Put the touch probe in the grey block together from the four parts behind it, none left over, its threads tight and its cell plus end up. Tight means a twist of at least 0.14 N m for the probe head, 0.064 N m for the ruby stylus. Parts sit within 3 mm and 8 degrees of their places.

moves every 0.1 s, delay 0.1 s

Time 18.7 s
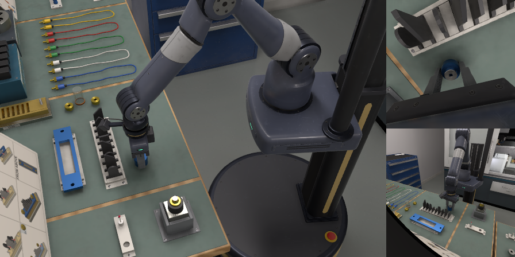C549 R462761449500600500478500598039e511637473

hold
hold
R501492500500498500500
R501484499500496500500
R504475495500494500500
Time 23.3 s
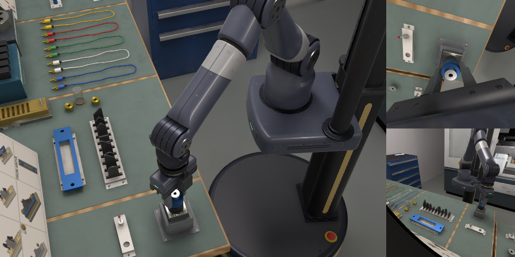C549 R489737401500600500580500560039e533631456

R500500501500555500500
R500500501500555500500
R500500501499555501500
R500500501500555501500
R500500501500555500500
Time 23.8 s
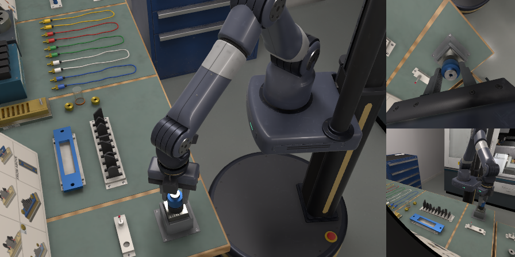C549 R489737401500600500595500470039e533631456

R500500500500555500500
R500500500500553501500
R500500501500539501500
R500500501499525500500
R500500501500520500500
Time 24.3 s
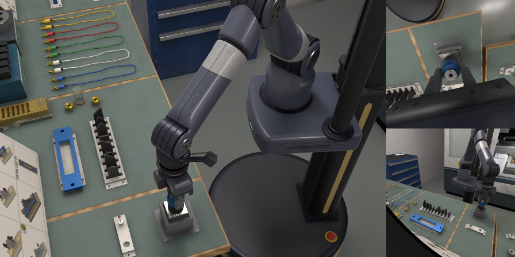C549 R489737401500600500538500407039e533631456

R500500501500518500500
R500500501500518500500
R500500501500521500500
R500500501500533500500
R500500501500547500500
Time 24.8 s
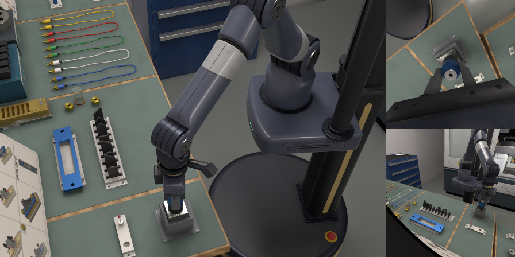C549 R489737401501600500499500400039e533631456

R500500501500554501500
R500500501500555501500
R500500501499555500500
R500500501499555500500
R500500501499556500500
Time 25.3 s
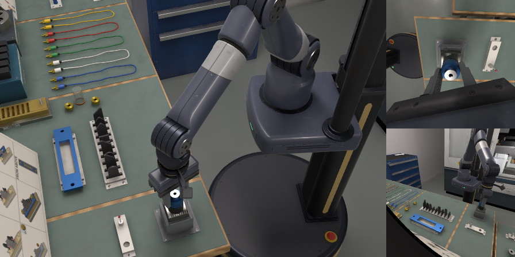C549 R489737401501600500410500457039e533631456

R500500501500555500500
R500500501500555501500
R500500501500551501500
R500500501500532500500
hold
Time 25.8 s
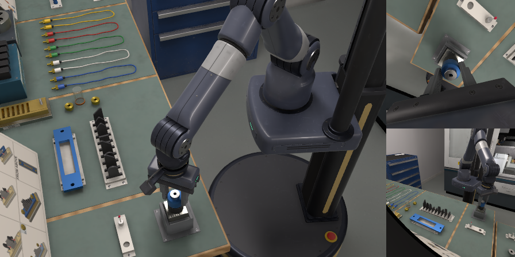C549 R489737401501600500410501544039e533631456

hold
R500499501500500501500
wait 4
R500500501
hold
hold
R500500501500500500510
R500500501500500500508
hold
